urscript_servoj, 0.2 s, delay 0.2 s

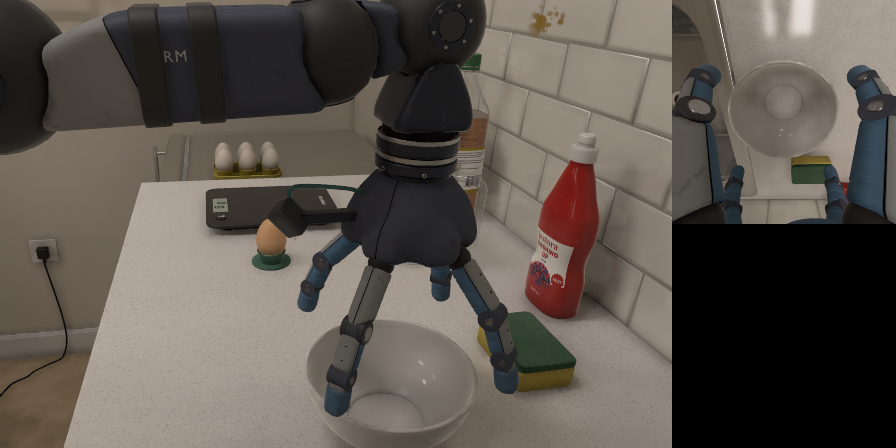R joints -3 60 44 0 -104 -43, 577 28 1008, 0 0 -100, 71 71 0, 150, tips 0 -93 143, 93 0 142, 0 93 143, -92 0 143. Torso joints 438. Base. Camera 436 -333 1281, 21 89 -41, 98 -21 4
servoj([-0.0492, 1.0457, 0.7765, 0.0077, -1.8229, -0.7446])
rq_move(0)
set_thumb([0.000, -0.093, 0.143])
set_index([0.093, 0.000, 0.142])
set_middle([0.000, 0.093, 0.143])
set_ring([-0.092, 0.000, 0.143])
set_torso([0.438])
set_base([0.000, 0.000, 0.0000])

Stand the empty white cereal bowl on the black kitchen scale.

servoj([-0.0494, 1.0212, 0.7957, 0.0042, -1.8157, -0.7410])
set_index([0.093, 0.000, 0.143])
set_middle([0.000, 0.094, 0.142])
set_ring([-0.093, 0.000, 0.143])
